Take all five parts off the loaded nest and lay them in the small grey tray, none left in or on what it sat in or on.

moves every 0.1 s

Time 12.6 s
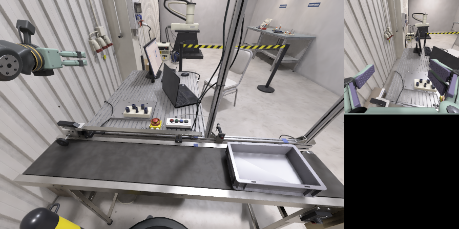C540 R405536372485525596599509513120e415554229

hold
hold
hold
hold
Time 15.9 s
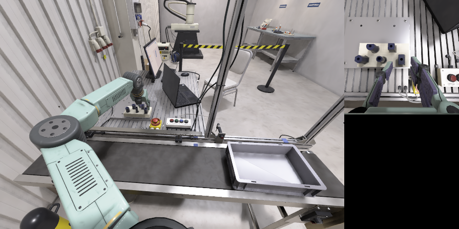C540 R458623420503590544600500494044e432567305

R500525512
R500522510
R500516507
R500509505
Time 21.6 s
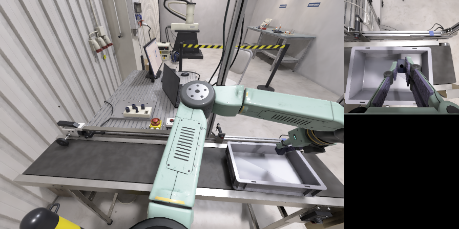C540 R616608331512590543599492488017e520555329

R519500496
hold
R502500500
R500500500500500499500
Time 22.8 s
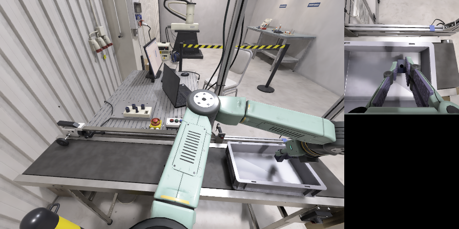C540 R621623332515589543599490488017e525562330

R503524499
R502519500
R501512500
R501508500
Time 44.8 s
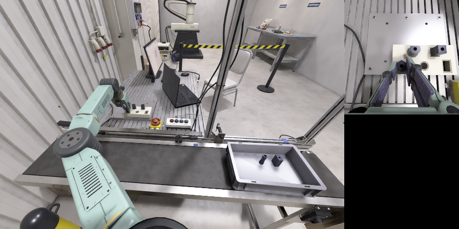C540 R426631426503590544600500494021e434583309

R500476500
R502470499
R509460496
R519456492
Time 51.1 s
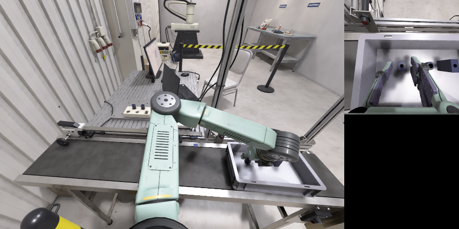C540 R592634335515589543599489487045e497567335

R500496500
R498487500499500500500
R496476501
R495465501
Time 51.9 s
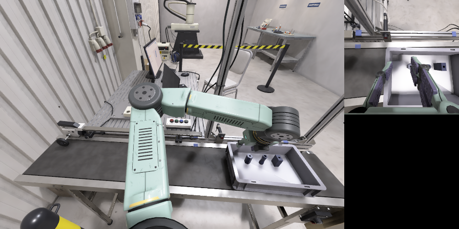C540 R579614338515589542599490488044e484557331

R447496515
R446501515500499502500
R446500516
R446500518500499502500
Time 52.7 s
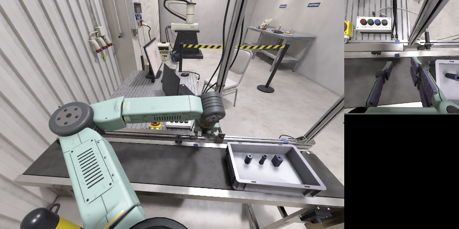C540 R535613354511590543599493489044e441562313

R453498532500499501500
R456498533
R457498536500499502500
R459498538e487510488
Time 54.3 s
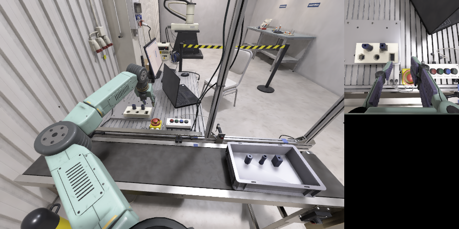C540 R464612416504590543600499493044e431573305

R456507531
R464516530501499501500
R475522526
R488522519
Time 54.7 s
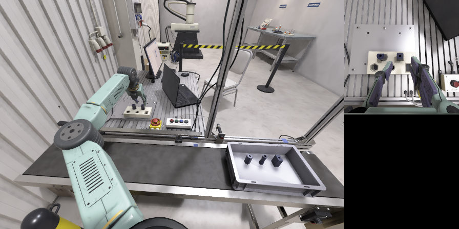C540 R450619427504590543600499494044e437576311

R497516512
R501509506
hold
hold
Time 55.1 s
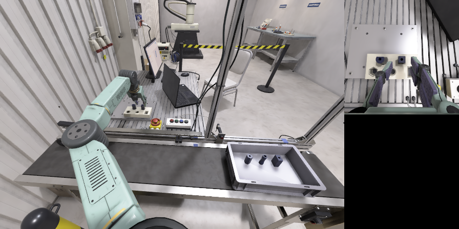C540 R450622430503590543600499494044e439579314

hold
R501506503
R501513507
R502519510500500501500
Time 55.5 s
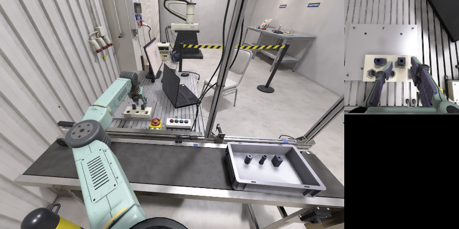C540 R450626431503590543600500494044e440580315

R501519510
R501516508
R500512506
R501506504
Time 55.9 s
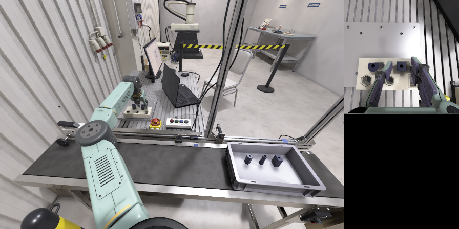C540 R450632435502590543600500494045e443583318

hold
R500500500
hold
R500500500500500500465
hold
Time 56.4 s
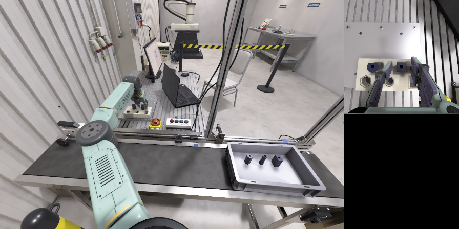C540 R450632435502590544600500494043e444583318

hold
hold
hold
hold
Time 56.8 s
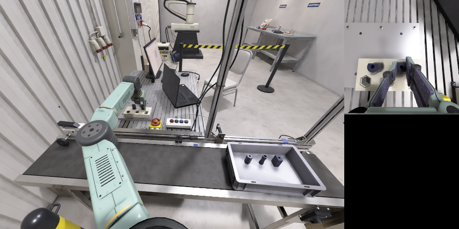C540 R450632435502590544600500494020e444583318

hold
hold
R500499500
R500493500
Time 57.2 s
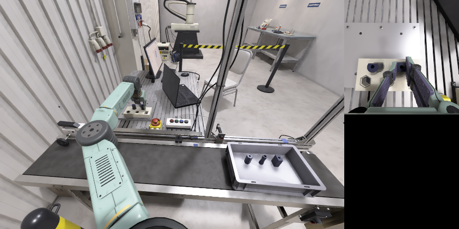C540 R450632435502590544600500494019e444583318

R500485500
R500477500
R502471499
R507461494
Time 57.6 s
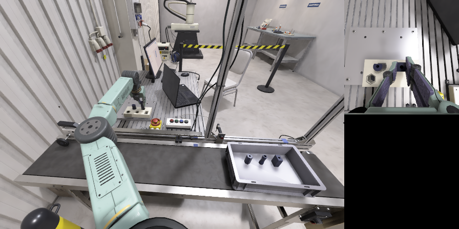C540 R451623435502590544600500494019e444579318

R514456487500500499500
R525461478
R534474470499501498500
R540486465e481494481
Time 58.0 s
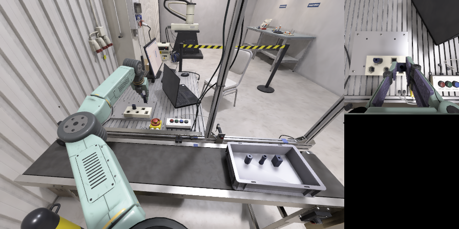C540 R460608426503590544600499494019e439571313

R542493462e483498483
R543497461499501499500
R543498460499501498500
R542499459
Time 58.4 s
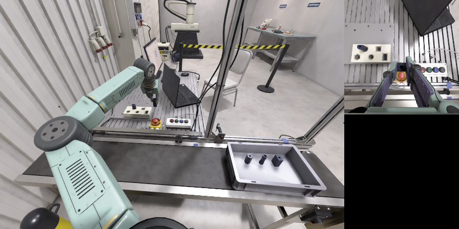C540 R478605410505590544600498493019e432569306

R540499459
R539500459499501499500
R539501458499501498500
R538502455499501498500
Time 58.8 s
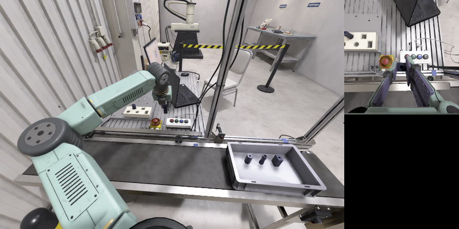C540 R495605393506589544600497492019e429567302

R537503455
R536503456499501499500
R538504455e501499502
R538504457499501498500e506497506
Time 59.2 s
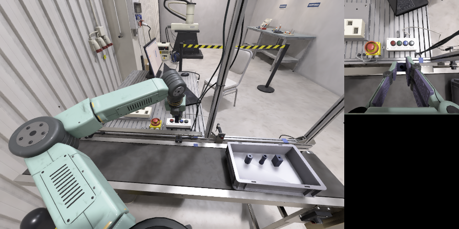C540 R510606374508589544599496491019e429565300

R541504458e511494511
R542503461
R545503462499501499500
R546503466
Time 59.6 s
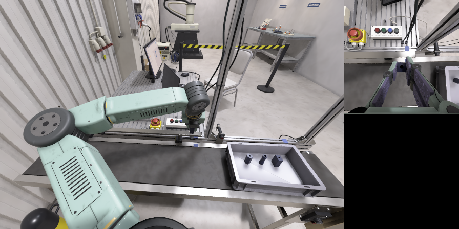C540 R528608358510589544599494490019e435561306

R547503468
R548503470499501499500
R551503471499501498500
R552503473
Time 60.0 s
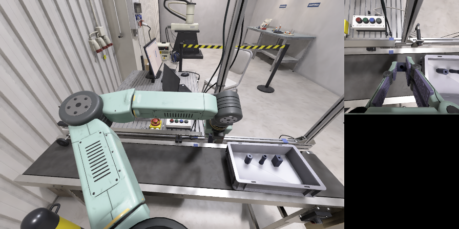C540 R548609345511590543599493489019e451556317

R553503476500501498500
R554503478
R553502481e557506523
R553502480500501499500e559516522
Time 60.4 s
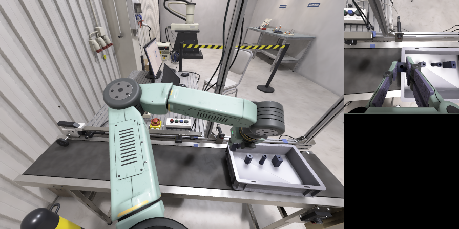C540 R570610336512590543599492489019e474553327

R554503480500501498500e559511515
R555502480e560502508
R553502480
R552502481500501499500
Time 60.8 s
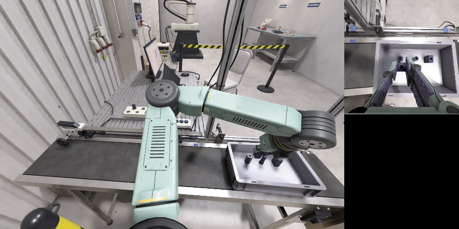C540 R593611327514590542599491488019e500555332

R547502483500501498500
R537501487
R524501491
R512501496
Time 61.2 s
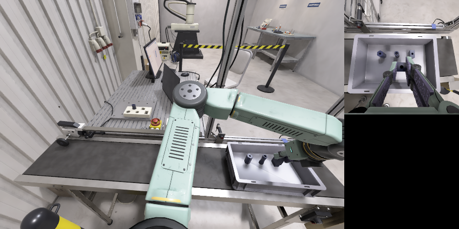C540 R609612321515589542599489488019e516556330

R504500499
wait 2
R500500500
hold
R500502500
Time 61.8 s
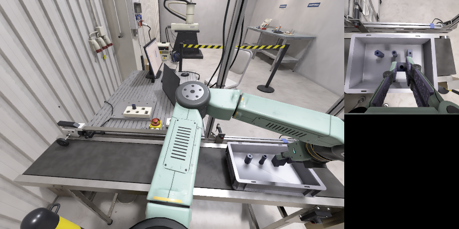C540 R610612321516589542599489487019e517556330

R501511500
R503522500
R504531499
R504535499
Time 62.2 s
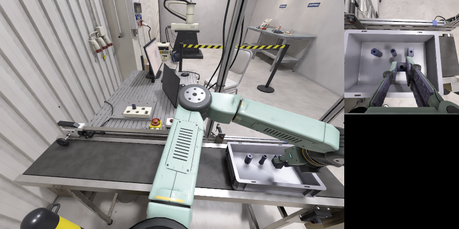C540 R611620321515589542599489487019e519559330

R503533499
R503525500500500500500
R502517500
R501511500
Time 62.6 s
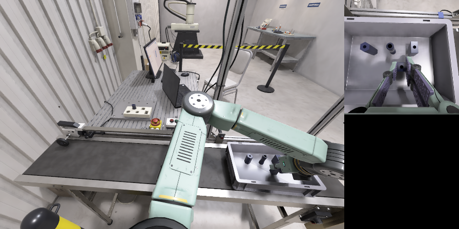C540 R612631321515589542599489487019e521565331

hold
R500502500
hold
hold
R500500500
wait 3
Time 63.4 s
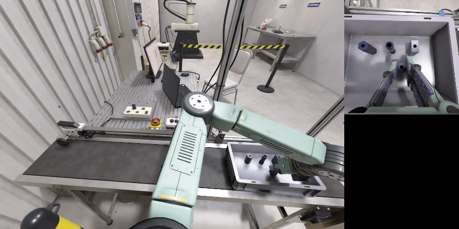C540 R613632321515589542599489487019e521565331

R500500500500500500525
hold
hold
hold
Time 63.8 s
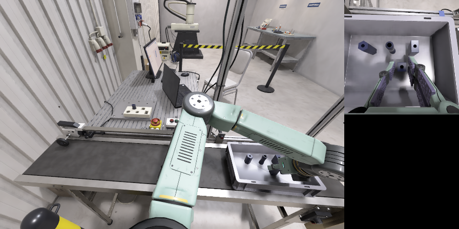C540 R613632321515589542599489487036e521565331

hold
hold
R500496500
R499486500
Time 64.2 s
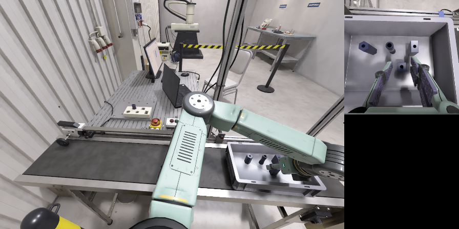C540 R613631321515589542599489487044e521565331

R496475501
R494465501
R487462504500500501500
R473468509
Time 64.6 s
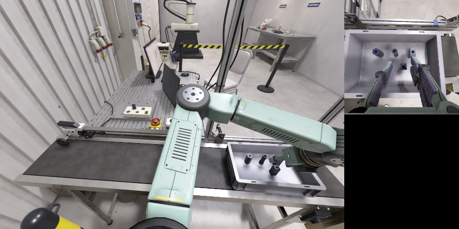C540 R608617322515589542599490487044e517558331

R458477515500499501500
R449489519500499501500
R447497520500499502500
R446501520
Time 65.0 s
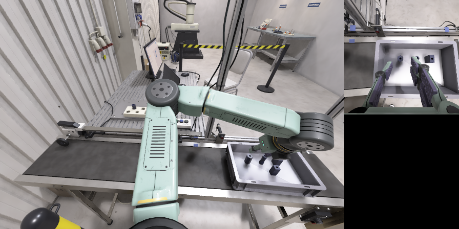C540 R587612329513589543599491488044e496555332

R447501520
R447500520
R446500520500499502500
R447500520
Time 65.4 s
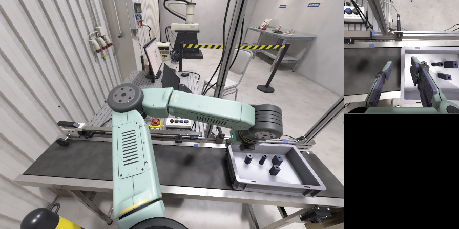C540 R565612337512590543599492489044e472557328

R447501521
R447500523500499501500e447513477
R449500525500499502500
R451499528
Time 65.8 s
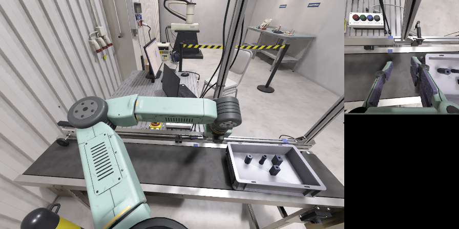C540 R544612347511590543599493489044e449561318

R451499530
R452499533500499501500
R454499535
R457498536500499502500
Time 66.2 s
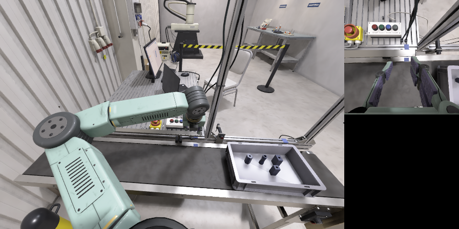C540 R524612361510590542599494490044e434566307

R458498538
R460498540501499501500
R462498541
R463497544501499501500
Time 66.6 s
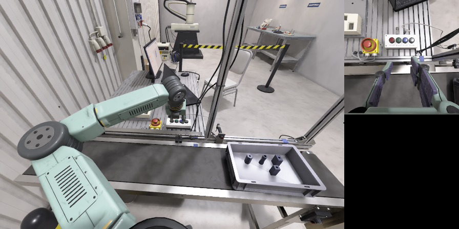C540 R507611378508590543599495491044e429569301

R465496543
R463497543
R461498540501499501500
R459499539501499502500
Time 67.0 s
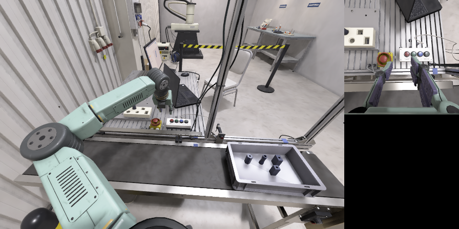C540 R491610395507590543600497492044e428571302

R457500536
R456501532
R452501531501499501500
R452501528
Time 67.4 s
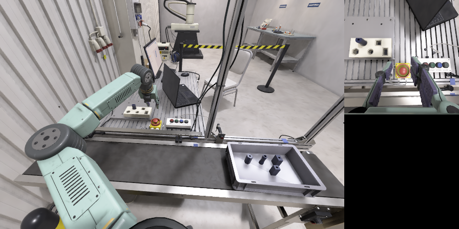C540 R471610409505590543600498492044e429573303

R451502525
R449503524500499501500
R448504524500499502500
R449504524
